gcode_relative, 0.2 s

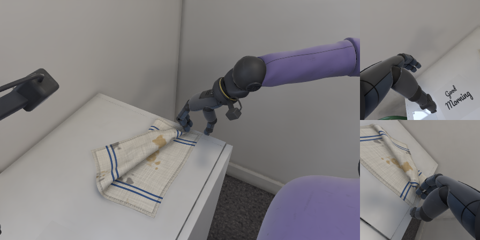R 455 -435 826, -5 -1 -100, 100 7 -5, 34, tips 17 16 105, 26 65 106, 7 65 106. L 536 20 1077, 0 0 -100, -100 0 0, 83, tips 17 11 104, 26 -92 107, 7 -92 107. Camera 294 59 1324, 29 -68 -68, -89 -44 6

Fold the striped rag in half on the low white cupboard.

T1 G91 G1 X-13.7 Y-1.7 Z13.8 A0.0 B0.0 C0.0 S34.0
